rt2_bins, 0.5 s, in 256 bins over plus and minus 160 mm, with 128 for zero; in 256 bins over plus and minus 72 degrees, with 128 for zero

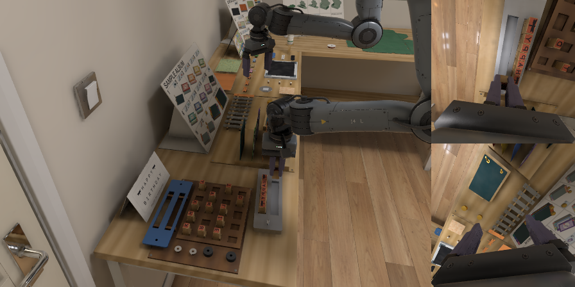R 340 -272 210, 0 0 -100, 71 71 0, 94. L 229 157 73, 0 0 -100, 100 4 0, 15. Base. Camera 238 953 735, 18 -79 -58, -98 -20 -2

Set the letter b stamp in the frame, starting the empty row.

0 128 128 128 128 128 128 0 127 125 109 128 128 128 255 128 128 128
